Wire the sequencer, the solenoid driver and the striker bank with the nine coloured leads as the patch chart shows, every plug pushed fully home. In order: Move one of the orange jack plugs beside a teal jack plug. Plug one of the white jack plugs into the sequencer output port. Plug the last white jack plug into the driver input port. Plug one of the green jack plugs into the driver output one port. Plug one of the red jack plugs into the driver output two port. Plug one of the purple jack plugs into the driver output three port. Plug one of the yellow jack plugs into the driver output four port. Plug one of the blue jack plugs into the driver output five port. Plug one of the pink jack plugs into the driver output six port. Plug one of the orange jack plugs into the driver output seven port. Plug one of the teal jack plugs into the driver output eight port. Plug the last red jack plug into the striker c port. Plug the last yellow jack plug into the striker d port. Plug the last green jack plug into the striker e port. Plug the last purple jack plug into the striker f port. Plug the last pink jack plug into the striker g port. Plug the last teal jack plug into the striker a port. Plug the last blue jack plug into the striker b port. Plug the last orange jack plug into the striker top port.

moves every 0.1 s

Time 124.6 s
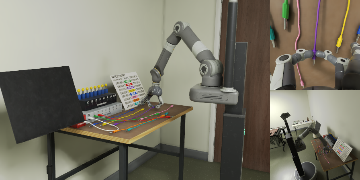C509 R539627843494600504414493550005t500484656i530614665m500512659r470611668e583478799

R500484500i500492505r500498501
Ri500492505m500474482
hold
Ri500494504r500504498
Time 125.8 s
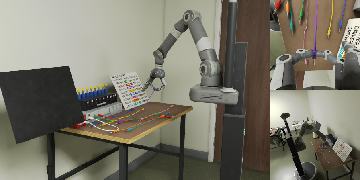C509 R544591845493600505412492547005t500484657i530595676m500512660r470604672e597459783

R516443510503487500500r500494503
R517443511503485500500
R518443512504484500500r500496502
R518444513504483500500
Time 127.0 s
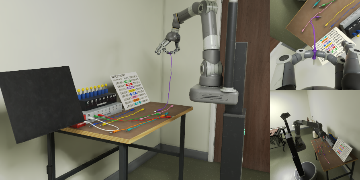C509 R568522863477596514406482470005t500484657i530594676m500512660r470596676e616448760

R517469516503483504500
R518473518502488503500
R518478518501493501500
R509487512
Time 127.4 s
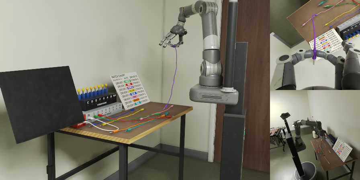C509 R576509870471595512415480451005t500484657i530594676m500512660r470596676e618449766

R497494502
R484499490
R475501482
R471503479
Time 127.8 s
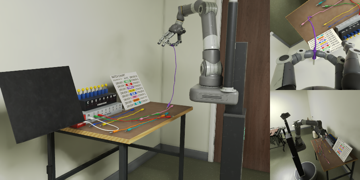C509 R570508867471595512415480451005t500484657i530594676m500512660r470596676e617449764

R471504478
R471505479
R471505479
R471506479
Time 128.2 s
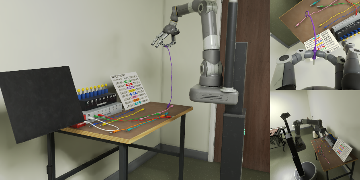C509 R558510858471595512415480451005t500484657i530594676m500512660r470596676e615447758

R470507479
R470508478
R470509478
R470510478499499501500
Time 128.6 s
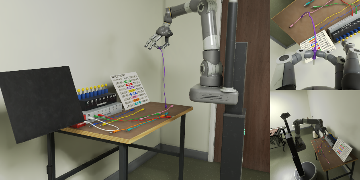C509 R544514848471595512415480452005t500484657i530594676m500512660r470596676e614447755

R469512478
R468514477499498501500
R467514476499498501500
R467516475498498501500
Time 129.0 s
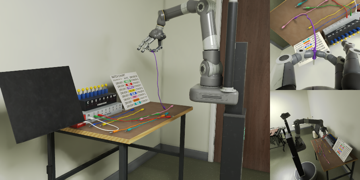C509 R530520838470595510416479450005t500484657i530594676m500512660r470596676e612447754

R466518474498497502500
R465520474498496502500e496502508
R465522473497496502500
R465524473497496502500
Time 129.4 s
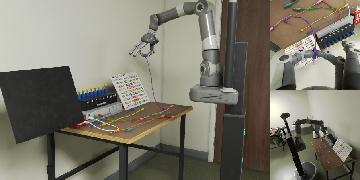C509 R515529826468595505419475447005t500484657i530594676m500512660r470596676e609448757

R463527470497495502500
R462530469497495502500
R463533469496495502500
R464536469496495502500
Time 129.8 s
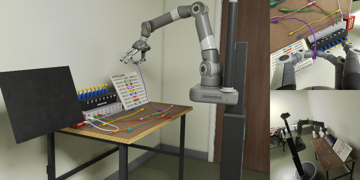C509 R498542812466594497424471442005t500484657i530594676m500512660r470596676e602451764

R465537468496495503500
R467539468496494503500
R469541469496494503500
R471543470495494502500
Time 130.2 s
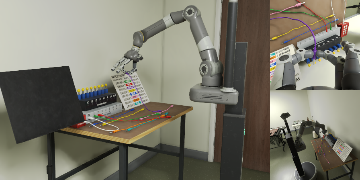C509 R483560798464593488430465438005t500484657i530594676m500512660r470596676e592456773

R473544470495493502500
R476545470495493503500
R479548471495493503500
R482550472495492502500
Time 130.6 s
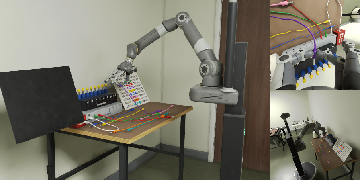C509 R472580784464590477437458434005t500484657i530594676m500512660r470596676e580467783

R484551473494492502500
R487552475493491503500
R489553477492490503500
R491554481491488502500
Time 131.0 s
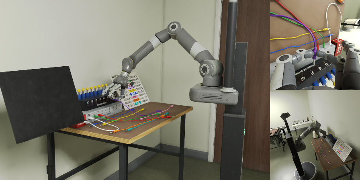C509 R466603772466586463448450431005t500484657i530594676m500512660r470596676e569484795

R491554485491487502500
R489546493494491502500
R487535501497496501500
R487521504
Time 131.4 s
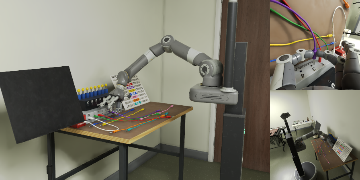C509 R461623768471582450459442429005t500484657i530594676m500512660r470596676e560506803

R489511506
R493504505500500501500
hold
hold
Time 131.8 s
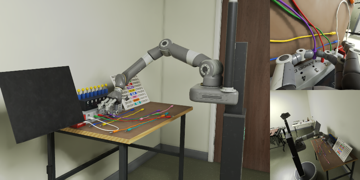C509 R458626770471581450459442430005t500484657i530594676m500512660r470596676e557511804

hold
R498500501
R496501503
R494501504
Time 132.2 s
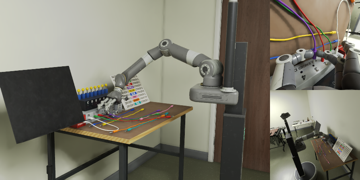C509 R457626770470581450459442430005t500484657i530594676m500512660r470596676e557511803

R492501505
R490500506
R490500507
R490500507
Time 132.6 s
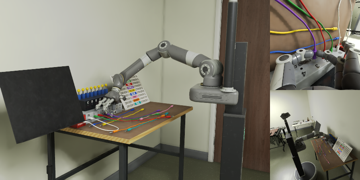C509 R453626773471581450459442429005t500484657i530594676m500512660r470596676e555514802

R489499507
R489500507
R489499508
R488499509
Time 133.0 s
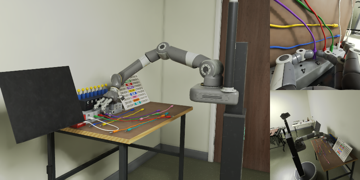C509 R450626774471581450459442430005t500484657i530594676m500512660r470596676e553517801

R490500507
hold
hold
hold
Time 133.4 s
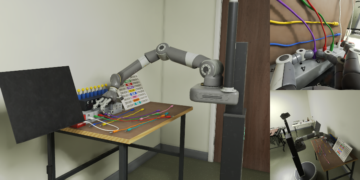C509 R449626775471581450459442430005t500484657i530594676m500512660r470596676e552518801

R498499502t500508496m500485492
R501498500t500499500m500499500
R502498500t500498500m500501500
R501499500t500497499m500502499
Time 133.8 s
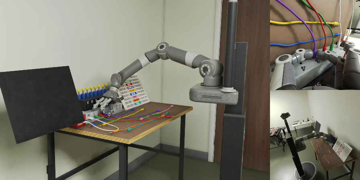C509 R449626775470581450459442430008t500482657i530594676m500513661r470596676e553517802

Rt500497499m500503499
R501499500t500492500i500509496m500509499r500508496
R504493504t500495501i500517491r500517490
R508486509i500517491m500506500r500517490
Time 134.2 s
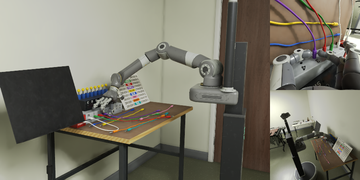C509 R450625776470581450459442429021t500477657i530602673m500520660r470603673e553516802

R518482518i500516489r500516489
R529484526i500514489r500513490
R535487535i500511491r500510492
R537491540499499499500i500508494r500507494
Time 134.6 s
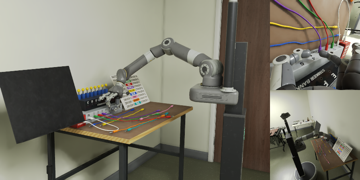C509 R461618787470581450460442429024t500476657i530621660m500522660r470621660e564508808

R537495543501499497500
R536497544505500496500
R535498544508500495500
R535499544509499494500
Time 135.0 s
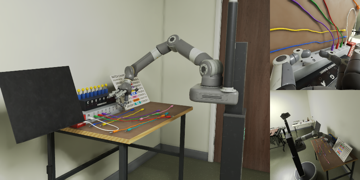C509 R477616806474586456457448426024t500476658i530625657m500522660r470624657e574502812

R535502544510499493500
R534504544510500493500
R534504544510500493500
R535504544511500493500
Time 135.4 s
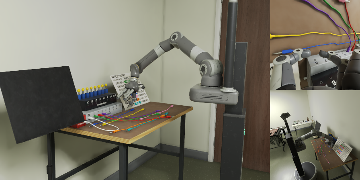C509 R492617826482593469454464419024t500476658i530625657m500522660r470624657e578497812

R535505544512500493500
R535506542512501493500
R533507538512501493500
R528508533511500494500
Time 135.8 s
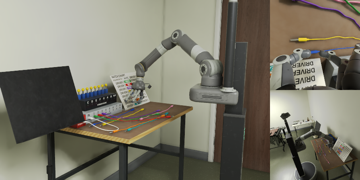C509 R508620845491599485450483415024t500476658i530625657m500522660r470624657e580493810

R517506520507500496500
R507504508
hold
R500501500
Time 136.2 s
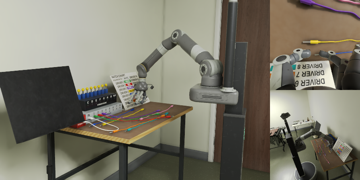C509 R513622850494599491450490414024t500476658i530625657m500522660r470624657e580493810

hold
hold
R500507500
R500513500
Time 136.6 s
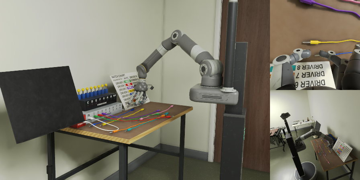C509 R513624850495599491450490414024t500476658i530625657m500522660r470624657e579494810

R500517500
R500518500
R500518500
R501516500
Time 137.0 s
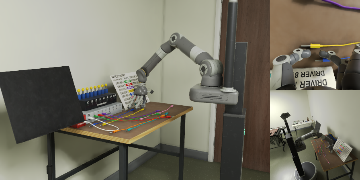C509 R513632850495599491450490414024t500476658i530625657m500522660r470624657e578499812

R506509497500501500500
R512503493
R515499491
R515499490
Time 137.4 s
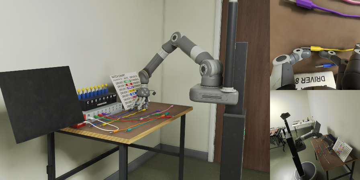C509 R518633848495599491449490414024t500476658i530625657m500522660r470624657e580497812

R515499490
R516500491
R514500492
R510498494500501500500
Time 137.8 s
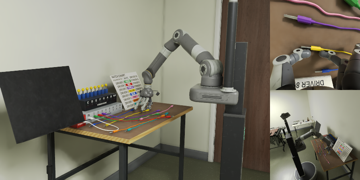C509 R524633844495599491449490415024t500476658i530625657m500522660r470624657e583493812

R503488498500504500500
R499478502500507499500
R497476503500514499500
R497479502500520499500
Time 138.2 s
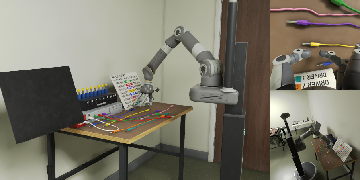C509 R524625844494600493435491424024t500476658i530625657m500522660r470624657e584487808

R499482501500523498500
R500484500500524498500
R499486499500524499500
R499488498500523499500
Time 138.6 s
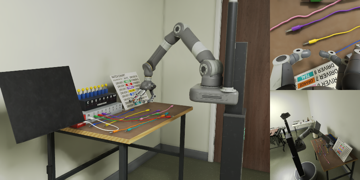C509 R524618844494600495412492453024t500476658i530625657m500522660r470624657e583481802

R501490498500523499500
R501492497500523499500
R501495496500524499500
R501497496500524499500
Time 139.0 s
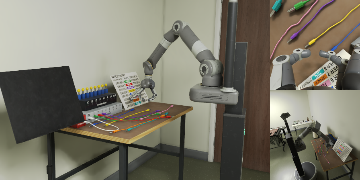C509 R524615843494600498401493488024t500476658i530625657m500522660r470624657e580477797

R501499495500523500500
R502502496501523500500
R503504497501523500500
R502506497501523500500
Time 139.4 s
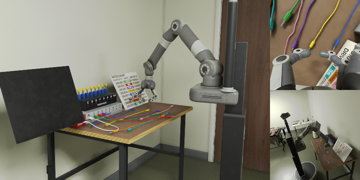C509 R525616841493600501403493524024t500476658i530625657m500522660r470624657e577475792

R502507497500522500500
R502507498500520500500
R502508499501515500500
R501507499501509500500
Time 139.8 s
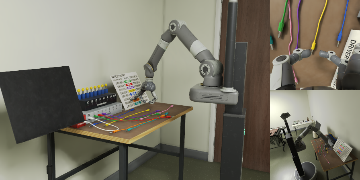C509 R525619841494600503413493549024t500476658i530625657m500522660r470624657e573476790

R501504500500504500500
hold
R500500500
hold
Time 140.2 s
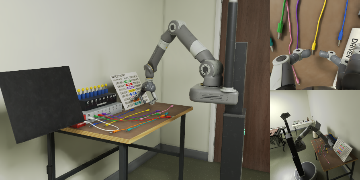C509 R526620841494600503414493551024t500476658i530625657m500522660r470624657e572476790

hold
hold
R500508499500505500500
R501517499500510500500
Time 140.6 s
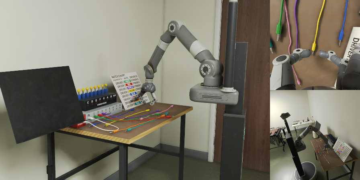C509 R526623840494600504417493556024t500476658i530625657m500522660r470624657e572477790

R501523499500510500500
R501522500501508500500
R501519499500505500500
R500515499t500504500m500496500
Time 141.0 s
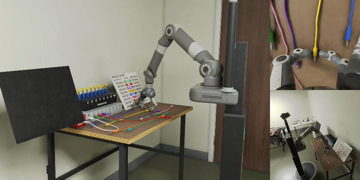C509 R526632840495600504423493564023t500476658i530625657m500522660r470624657e567482792

R500511500t500505500
R500507500m500496500
R500504499t500504500m500496500
Rm500496500
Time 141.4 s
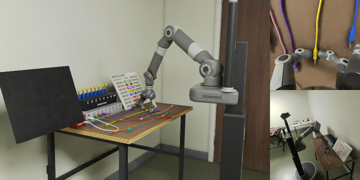C509 R526634840495600504423493564013t500481657i530625657m500517660r470624657e566485793

Rt500502501m500496501
Rt500503501m500496501
Rm500501500
R500499500t500501499m500495497
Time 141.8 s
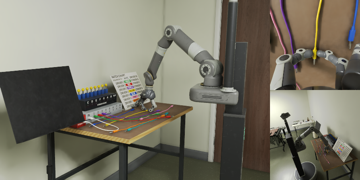C509 R526634840495600504423493564010t500483658i530625657m500516661r470624657e566485793

R500490500t500507495i500497503m500484490r500494505
R500479500t500513491i500493506m500475484r500493506
R500473500t500515490i500491507m500474483r500492506
R500474500t500516490i500492506r500492506
